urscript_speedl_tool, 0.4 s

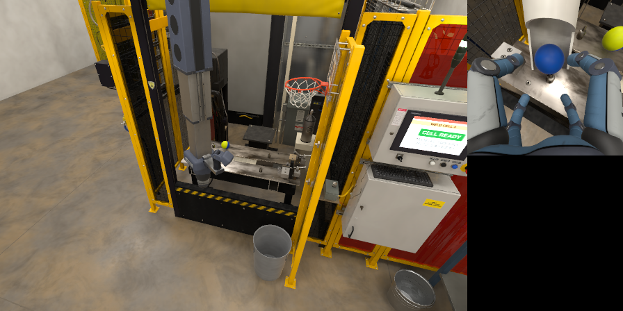R -309 1345 1857, -14 62 77, 82 51 -27, 96, tips 0 -56 147, 56 0 146, 0 56 147, -56 0 147. Base. Camera 2207, 0 60 80, 100 -1 0

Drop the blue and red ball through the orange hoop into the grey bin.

speedl(in_tool([0.006, 0.007, 0.069, -0.01, 0.01, 0.01]), a=5)
rq_move(92)
set_thumb([0.000, 0.000, 0.000])
set_index([0.000, 0.000, 0.000])
set_middle([0.000, 0.000, 0.000])
set_ring([0.000, 0.000, 0.000])
set_base([0.000, 0.000, 0.000])
